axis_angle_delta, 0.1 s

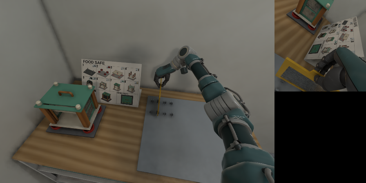R 663 -311 218, 0 0 -100, 42 91 0, 1, tips 15 39 124, 24 55 125, 5 55 125, -10 41 58, -21 40 52. Base. Head -15 43. Camera 135 -27 722, 70 -19 -69, -26 -97 0

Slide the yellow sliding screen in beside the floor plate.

position: 0.0 -0.1 1.5; rotation: -0.40 0.88 0.26 0.1; gripper: 0.0; thumb: 0.2 1.7 -0.6; index: -0.2 -0.8 -0.3; middle: 0.0 -0.8 -0.4; ring: 0.0 0.0 -0.1; little: 0.0 0.1 -0.1
base: 0.0 0.0 0.0
